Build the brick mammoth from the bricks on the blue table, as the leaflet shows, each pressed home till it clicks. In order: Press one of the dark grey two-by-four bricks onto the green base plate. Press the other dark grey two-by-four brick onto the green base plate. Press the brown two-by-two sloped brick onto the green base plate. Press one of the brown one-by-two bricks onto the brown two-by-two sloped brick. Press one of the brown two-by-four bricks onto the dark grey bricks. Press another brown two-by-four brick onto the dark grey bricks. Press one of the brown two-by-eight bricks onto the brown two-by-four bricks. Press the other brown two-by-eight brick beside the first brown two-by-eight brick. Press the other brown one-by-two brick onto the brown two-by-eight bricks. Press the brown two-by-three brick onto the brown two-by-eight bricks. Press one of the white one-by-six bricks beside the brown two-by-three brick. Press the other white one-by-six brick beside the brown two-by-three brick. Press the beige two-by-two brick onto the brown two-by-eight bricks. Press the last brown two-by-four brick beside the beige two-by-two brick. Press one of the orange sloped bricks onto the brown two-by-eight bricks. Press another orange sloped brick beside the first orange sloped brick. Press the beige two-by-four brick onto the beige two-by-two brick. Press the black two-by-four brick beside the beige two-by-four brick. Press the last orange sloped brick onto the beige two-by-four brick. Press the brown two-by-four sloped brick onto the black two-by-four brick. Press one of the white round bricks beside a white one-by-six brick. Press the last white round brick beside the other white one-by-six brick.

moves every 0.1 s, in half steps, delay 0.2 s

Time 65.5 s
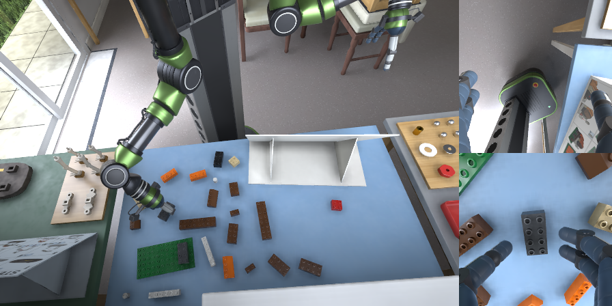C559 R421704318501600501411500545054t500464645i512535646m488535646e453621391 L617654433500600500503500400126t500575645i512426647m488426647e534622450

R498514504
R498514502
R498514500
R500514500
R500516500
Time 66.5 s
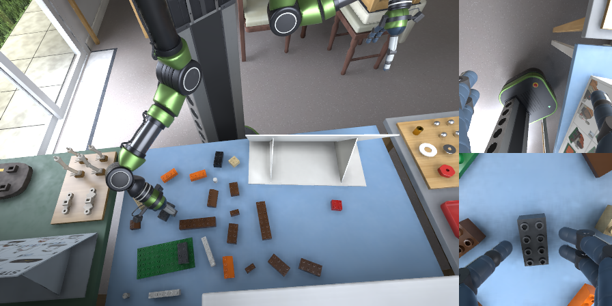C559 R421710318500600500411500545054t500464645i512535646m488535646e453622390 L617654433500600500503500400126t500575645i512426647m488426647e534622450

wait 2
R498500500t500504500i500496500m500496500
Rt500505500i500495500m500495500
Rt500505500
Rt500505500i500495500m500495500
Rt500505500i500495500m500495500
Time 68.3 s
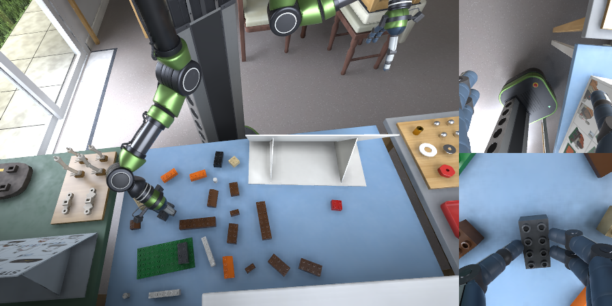C559 R421711318500600500411500545027t500478645i512523646m488523646e452622390 L617655433500600500503500400126t500575645i512426647m488426647e534622450

hold
hold
R500492502
R500484502
R500470504
R500456502
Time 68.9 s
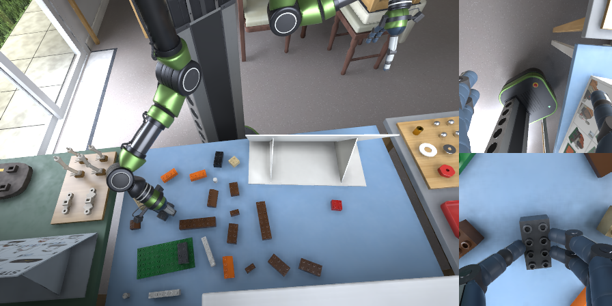C559 R421711318500600500411500545025t500480644i512522646m488522646e452622390 L617655433500600500503500400126t500575645i512426647m488426647e534622450

R502440496500496500500
R501428484500492502500
R504428460500480502500
R505438436502468502500
R508458415502458502500
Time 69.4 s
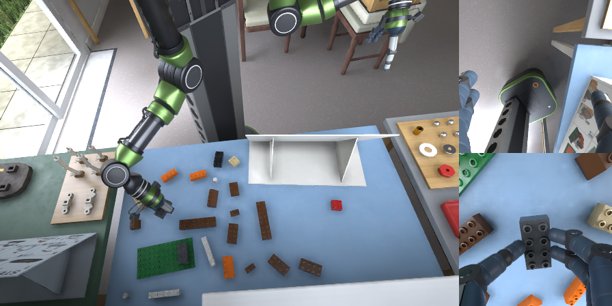C559 R421702318499600500410499544025t500480644i512522646m488522646e454621392 L617655433500600500503500400126t500575645i512426647m488426647e534622450

R509478403502454502500
R513492397500454502500
R513498395500452502500
R513502397498452502500
R513508399498452502500t500525489i500478491m500478491
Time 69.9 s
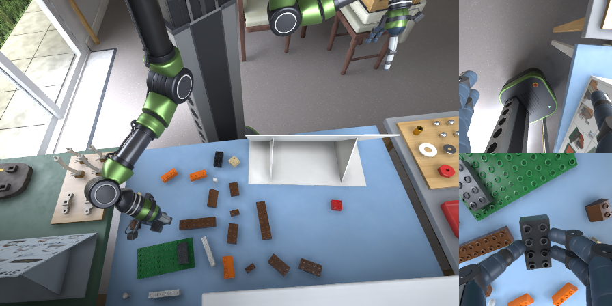C559 R423694302497600501402497519025t500480644i512522646m488522646e446622380 L617654433500600500503500400126t500575645i512426647m488426647e534622450

R511526413498458502500
R508544429498466502500
R503552452500478502500
R501550472
R499542488
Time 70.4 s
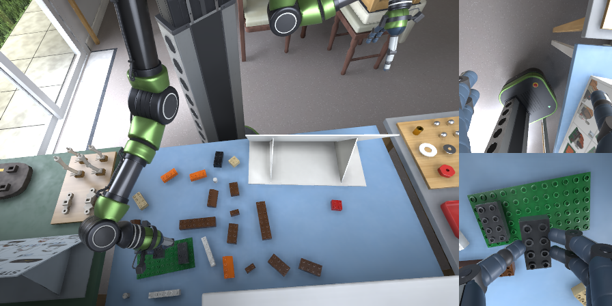C559 R425698283495600499401495489025t500480644i512522646m488522646e439618360 L617654433500600500503500400126t500575645i512426647m488426647e534622450

R500532496498498500500
R500520500
hold
hold
hold
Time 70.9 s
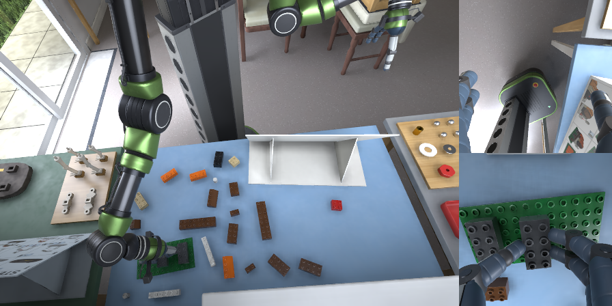C559 R425707280495600499401495484025t500480644i512522646m488522646e437616352 L617654433500600500503500400126t500575645i512426647m488426647e534622450

hold
R500500502
R500504502
R502506500
R502508500
R502508500
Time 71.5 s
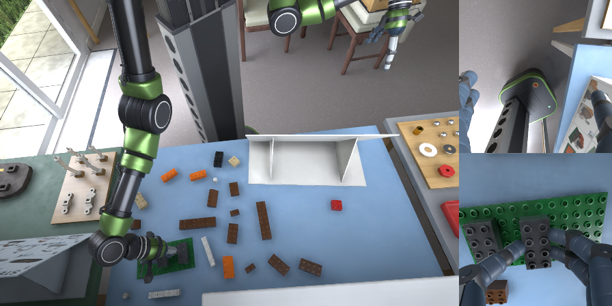C559 R425708280495600499401495484025t500480644i512522646m488522646e437616352 L617654433500600500503500400126t500575645i512426647m488426647e534622450

R500510502t500524490m500478491
hold
hold
hold
R500502502502500500500
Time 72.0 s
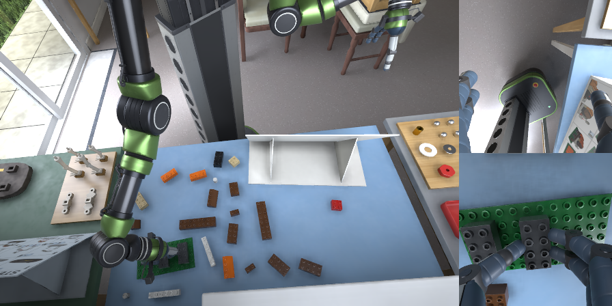C559 R425709279495600499401495484025t500480644i512522646m488522646e436615351 L617654433500600500503500400126t500575645i512426647m488426647e534622450

hold
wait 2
R498502504
R496502504
R496502504500498500500
hold
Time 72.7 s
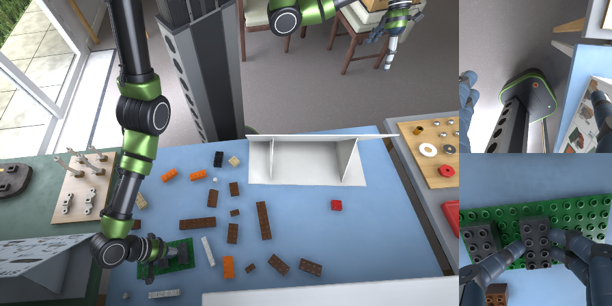C559 R425709279495600499401495484025t500480644i512522646m488522646e436615350 L617655433500600500503500400126t500575645i512426647m488426647e534622450

hold
hold
R498506502
R498510502
R498512502
R498516502
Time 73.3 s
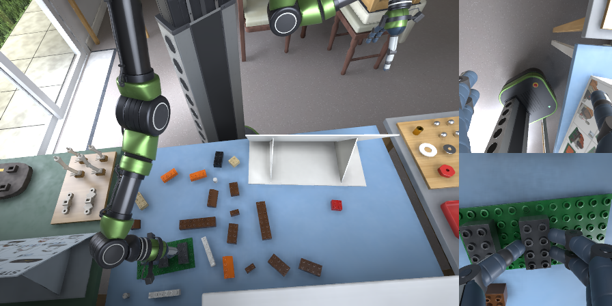C559 R425709279495600499402495483025t500480644i512522646m488522646e436615350 L617654433500600500503500400126t500575645i512426647m488426647e534622450

R498520502
R498524504500500500500
R498526504
R498526504t500526488i500480493m500480493
R498526504
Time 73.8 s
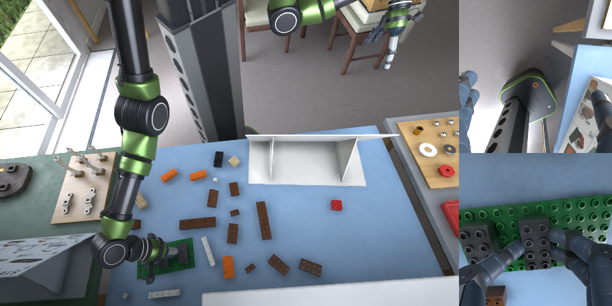C559 R425710279495600499402495483025t500480644i512522645m488522645e435614349 L618655434500600500503500400126t500575645i512426647m488426647e534622450

hold
hold
hold
R496518504
R496512504
R496506502
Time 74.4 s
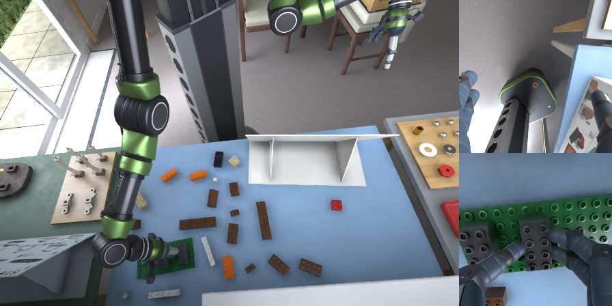C559 R425711279495600498402495483025t500481643i512523645m488522645e435614348 L618655434500600500503500400126t500575645i512426647m488426647e534622450

R496502502
hold
R498502502
hold
hold
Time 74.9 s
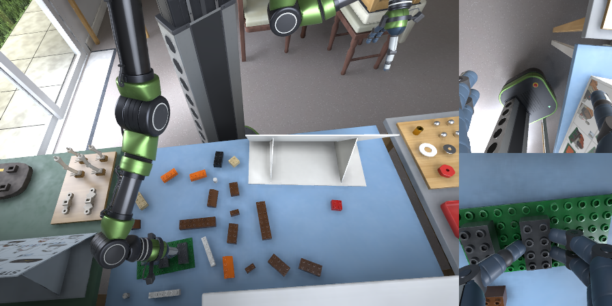C559 R425710279495600499402495483025t500480643i512523646m488522645e436615349 L617655433500600500503500400126t500575645i512426647m488426647e534622450

hold
R498494504t500520492i500484495m500484495
R498484504498500500500t500507498i500494499m500494499
R498468504496498500500t500499500i500501500m500501500
R496454506494496500500t500498500i500502500m500502500
R489442515492486500500t500497500i500503500m500503500
R477438521492474502500t500497500i500504500m500504500
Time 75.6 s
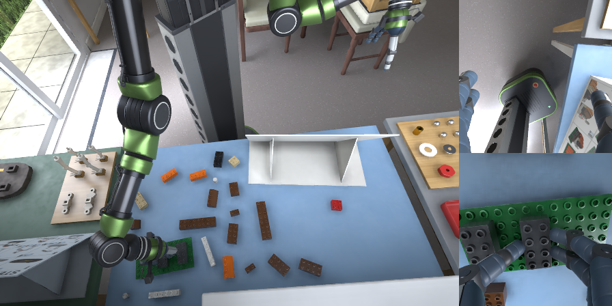C559 R425708279495600498402495483029t500478644i512524646m488524646e436615351 L617654433500600500503500400126t500575645i512426647m488426647e534622450

R469446528492464502500t500488501i500509500m500509500
R464462530494456504500
R462476530492454504500t500491501i500506500m500506500
R462488532492452506500t500495500
R462494534492452508500
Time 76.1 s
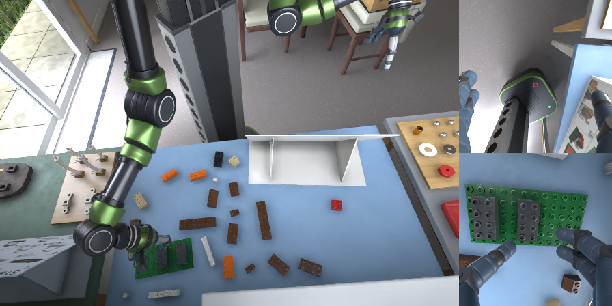C559 R421698283494600492406492467046t500469645i512532646m488532646e438618359 L617654433500600500503500400126t500575645i512426647m488426647e534622450

R464496532494450508500t500498500i500501500
R464498532495452510500
R466500532497452510500
R466500534497452512500
R466500534499452512500
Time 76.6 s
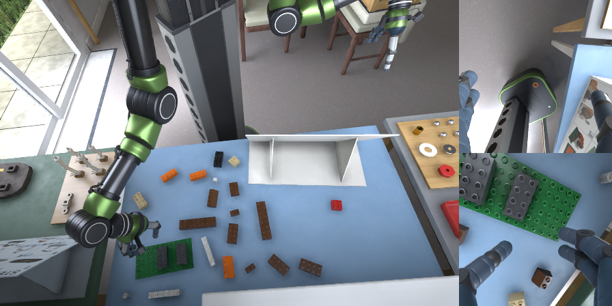C559 R413697289493599484425485436053t500464645i512534646m488534646e438619363 L617654433500600500503500400126t500575645i512426647m488426647e534622450

R464500534501452512500
R464500536503452512500
R464500534505452512500
R464498532507452512500
R464498532509452510500
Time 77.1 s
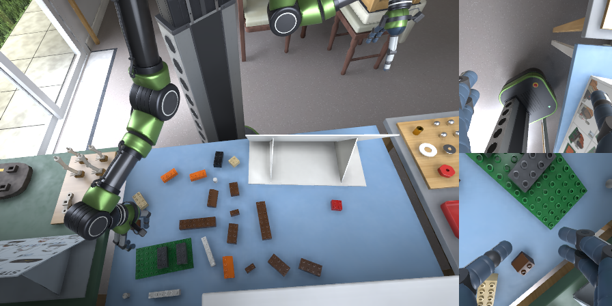C559 R406697295492598481451479415054t500464645i512534646m488534646e439620366 L617654433500600500503500400126t500575645i512426647m488426647e534622450

R462498534509452510500
R462502534511452509500
R462504532512452507500
R464508532514452505500
R466514530516454503500
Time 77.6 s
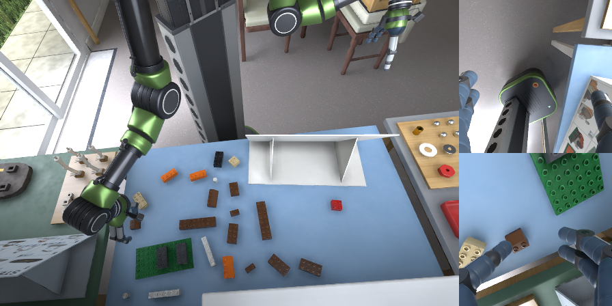C559 R399697301491598483479481404054t500464645i512534646m488534646e439620368 L617654433500600500503500400126t500575645i512426647m488426647e534622450

R469524528518460497500
R473530521522468493500
R479530515521478489500
R484526507519486489500
hold
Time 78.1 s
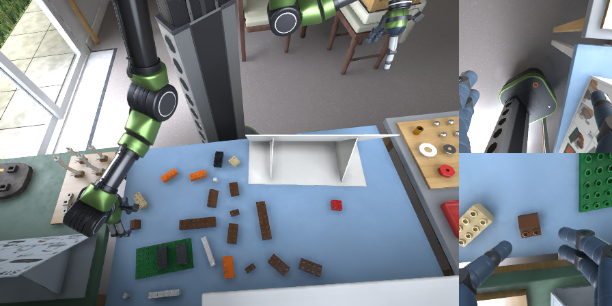C559 R393700306495600492509492401054t500464645i512535646m488534646e437620366 L617654433500600500503500400126t500575645i512426647m488426647e534622450

hold
hold
hold
hold
R500500502m500501501
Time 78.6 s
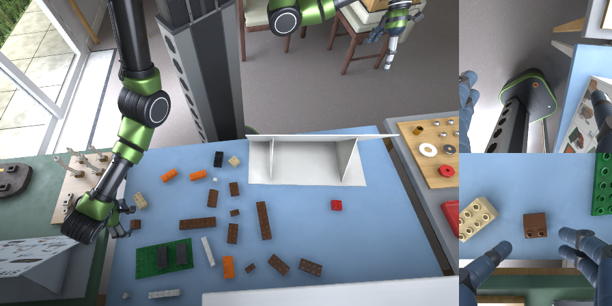C559 R391704307500600500514500401054t500464645i512535646m488534646e434618360 L617654433500600500503500400126t500575645i512426647m488426647e534622450

Rt500494502i500506502m500507502
Rt500483503i500517503m500518503
Rt500469502i500531502m500531501
Rt500469499i500531499m500531499
Rt500480498
Rt500489497i500512497m500511497
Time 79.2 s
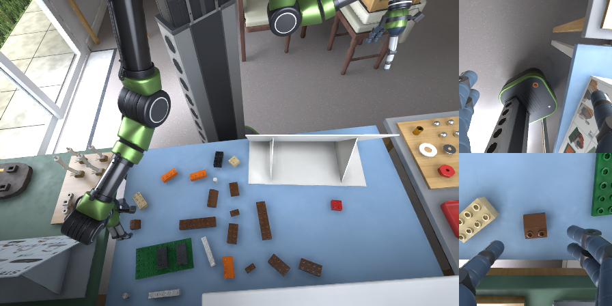C559 R391704307500600500514500401086t500448648i512550650m488551650e434618360 L617654433500600500503500400126t500575645i512426647m488426647e534622450

hold
Rt500497499
Rt500504500i500496500m500496500
R502504502t500512500i500488500m500488500
R504510502t500512500i500488500m500488500
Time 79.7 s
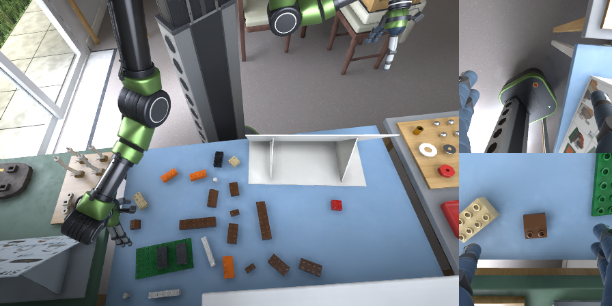C559 R391704307500600500514500401126t500426645i512573647m488573646e434618360 L617654433500600500503500400126t500575645i512426647m488426647e534622450

R506514502t500511500i500489500m500489500
R508514500t500511500i500489500m500489500
R506514500t500511500i500489500m500488500
R504514500t500511500i500489500m500489500
R502514502t500511500i500489500m500489500
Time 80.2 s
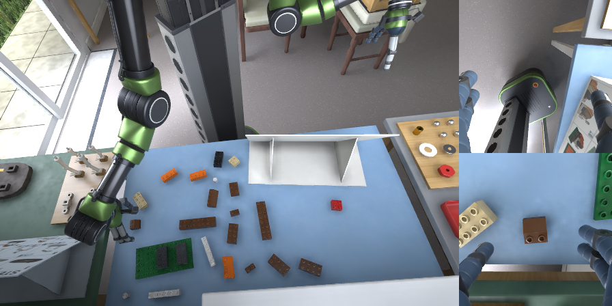C559 R392706307500600500514500401099t500441646i512558647m488557647e434618359 L617654433500600500503500400126t500575645i512426647m488426647e534622450

R500514502t500511500i500489500m500488500
R500514502t500511500i500489500m500488500
R500516502t500511500i500489500m500488500
R500516502t500504499i500497499m500497499
R502516502t500514497i500489498m500489498
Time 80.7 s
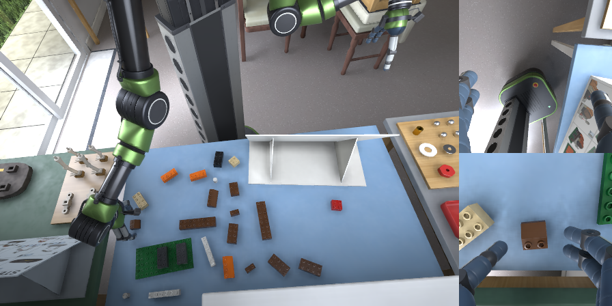C559 R392709307500600500514500401062t500460646i512539647m488538647e433617358 L617654433500600500503500400126t500575645i512426647m488426647e534622450

R500512502t500503500i500498500m500498500
Rt500512498i500490499m500491499
R500502502t500497501i500500501m500502501
hold
hold
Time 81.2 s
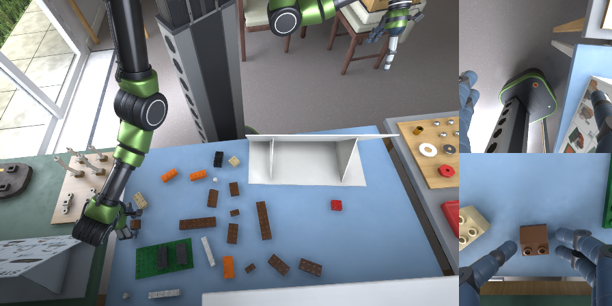C559 R393712307500600500514500401044t500470645i512531646m488530646e432617357 L617654433500600500503500400126t500575645i512426647m488426647e534622450

Ri500502500
Rt500500501i500499500m500499500
Rt500505500i500495500m500495500
hold
Rt500505500i500495500m500495500
Rt500505500i500495500m500495500
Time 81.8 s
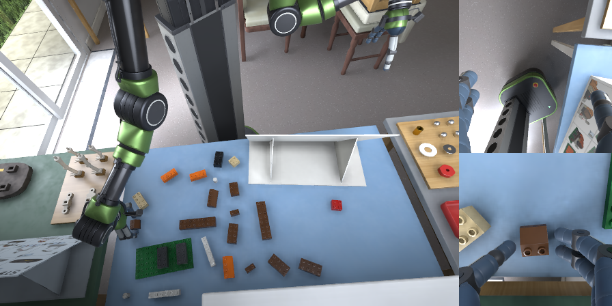C559 R393712307500600500514500401043t500469646i512529647m488529647e432617357 L617654433500600500503500400126t500575645i512426647m488426647e534622450

Rt500505500i500495500m500495500
Rt500505500i500495500m500495500
Rt500505500i500495500m500495500
Rt500501500i500498500m500495500
Rt500507497i500495498m500495498
Rt500518493i500487495m500487495
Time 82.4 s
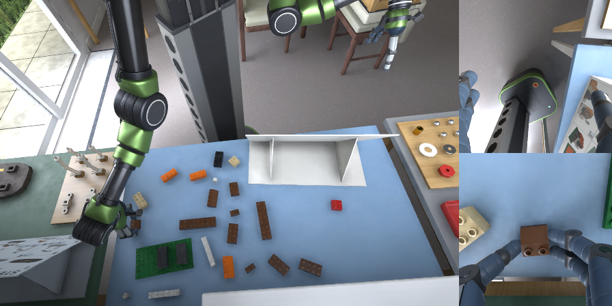C559 R393712307500600500514500401029t500476646i512522647m488523647e432617357 L617654433500600500503500400126t500575645i512426647m488426647e534622450

Rt500527487i500479492m500480492
Rt500527488i500478492m500479492
Rm500478492
hold
Rt500524489i500479492m500479492
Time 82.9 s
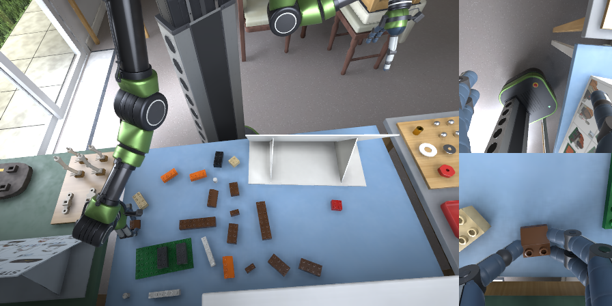C559 R393712307500600500514500401026t500479644i512521646m488521646e432617357 L617654433500600500503500400126t500575645i512426647m488426647e534622450

Rt500512496i500489497m500490497
R498498500t500499500i500500501m500500501
R498496502t500498500i500502500m500502500
R498494502t500497500i500503500m500503500
Rt500498500i500503499m500503499
hold
Ri500502500m500502500
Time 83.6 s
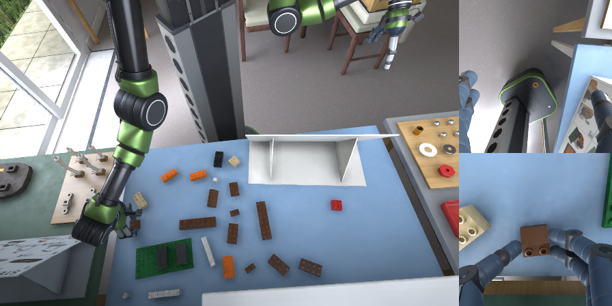C559 R393712307500600500514500401030t500476644i512523647m488523647e432617357 L617654433500600500503500400126t500575645i512426647m488426647e534622450

Rt500498500i500502500
Rt500498501
Rt500498501m500501500
Ri500499500m500499500
Rt500504500i500495500m500495500
hold
Rt500504500i500495500m500495500
Rt500504500i500495500m500495500
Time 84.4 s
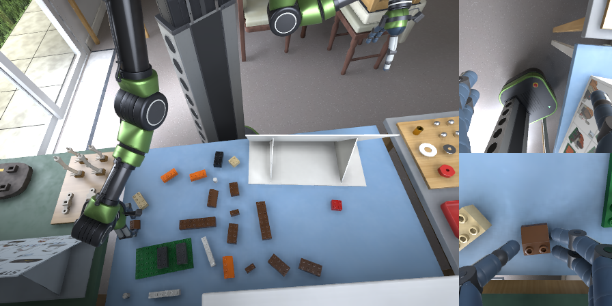C559 R392711307500600500514500401035t500473645i512526646m488525647e433617357 L617654433500600500503500400126t500575645i512426647m488426647e534622450

Rt500499500i500499500m500501500
Rt500511497i500492498m500492498
Rt500521491i500485494m500484494
Rt500528487i500479491m500478491
Rt500526488m500478491
Ri500478492m500476491
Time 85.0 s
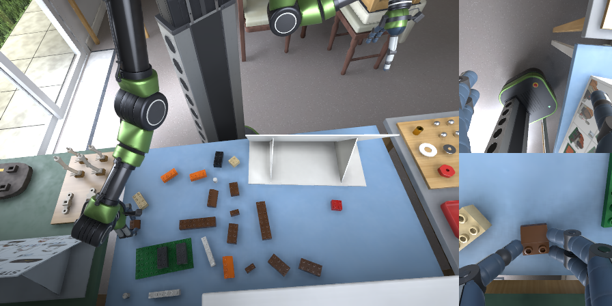C559 R392711307500600500514500401027t500477645i512521647m488522647e433617357 L617654433500600500503500400126t500575645i512426647m488426647e534622450

hold
hold
R500492502496500502500
R500484502492500506500
R500470504486500509500
R500458504483502513500
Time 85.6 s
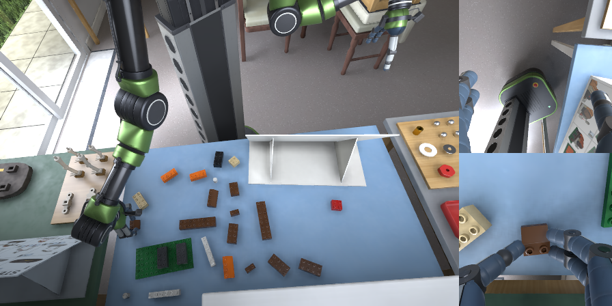C559 R392711307500600500514500401025t500479644i512521646m488522647e433617357 L617654433500600500503500400126t500575645i512426647m488426647e534622450

R502444502483510511500t500518493i500486495m500479492
R506436498482522509500t500515495i500488496m500481493
R508442494484532505500
R507454490486540501500t500517494i500487495m500480492
R507466488486544499500t500520492i500485494m500478491
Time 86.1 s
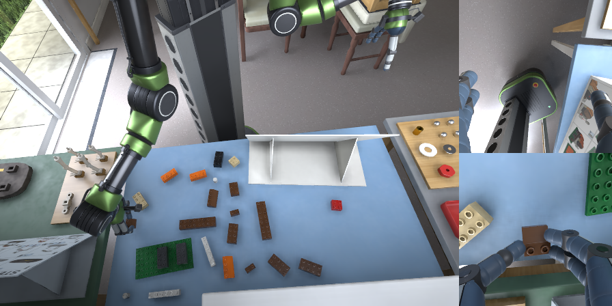C559 R393704307494599491512492401023t500480643i512518646m488522647e438620367 L617654433500600500503500400126t500575645i512426647m488426647e534622450

R507474488486548497500t500516495i500488496m500481493
R509480487486548497500
R509486485486548495500
R509490485488546493500
R509492485489548491500
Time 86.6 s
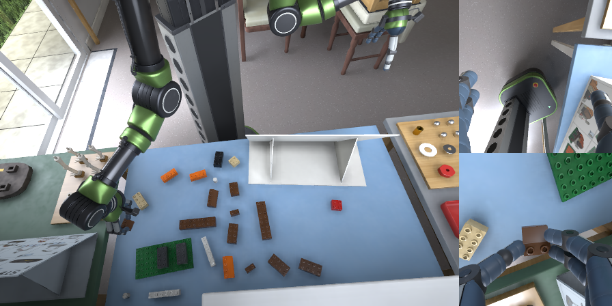C559 R394696304489598483484482403023t500480644i512518646m488522647e440621370 L617654433500600500503500400126t500575645i512426647m488426647e534622450

R509494485491548490500
R507494484491548490500
R509496483493548490500
R509496483493548488500
R511496485495548488500
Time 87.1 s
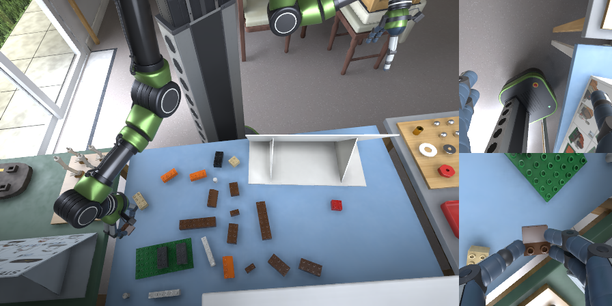C559 R396694301487597480450476417024t500480644i512518646m488522647e439620370 L617654433500600500503500400126t500575645i512426647m488426647e534622450

R511498485497548488500
R511498485499546488500
R511498485501548486500
R509498485503548486500
R509498485503548488500
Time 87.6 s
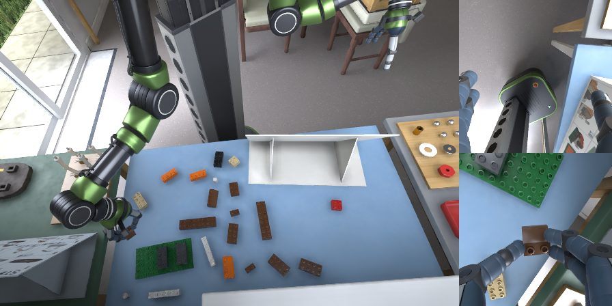C559 R398694298488597481427478436024t500480644i512518646m488522647e438620368 L617654433500600500503500400126t500575645i512426647m488426647e534622450

R509498483505548488500m500480492
R509498483505548490500
R509498483505548490500
R509498483506548492500
R509498483506548492500
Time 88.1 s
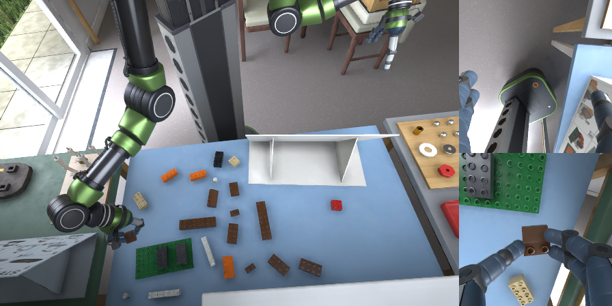C559 R400694294491599488407487466024t500480644i512518646m488522647e435619365 L617654433500600500503500400126t500575645i512426647m488426647e534622450

R509498483506548492500
R511500485506548494500
R511500485506548496500
R511500485504548496500
R509498485504548496500
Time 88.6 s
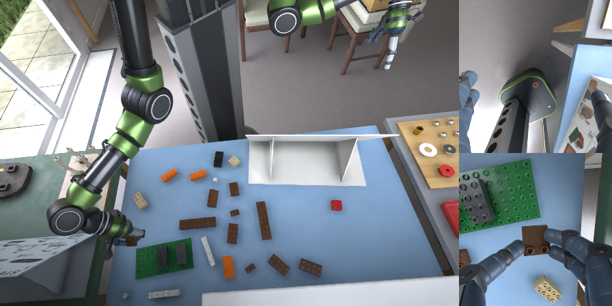C559 R402694291493600495400493497023t500480644i512518646m488522647e434619364 L617654433500600500503500400126t500575645i512426647m488426647e534622450

R509498483502550498500
R509498483502550498500
R509500483502550500500
R509498485502550500500
R509498485500550500500
